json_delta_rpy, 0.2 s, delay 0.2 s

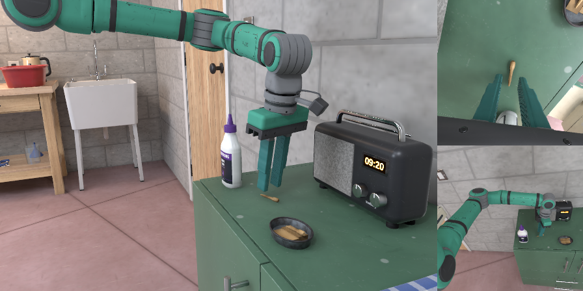R 505 -336 840, -5 17 -98, -96 -29 0, 28. Camera 163 -1009 1129, 31 91 -26, 94 -33 -3

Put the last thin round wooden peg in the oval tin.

{"arm": {"position": {"x": -0.1, "y": 0.6, "z": -5.2}}}
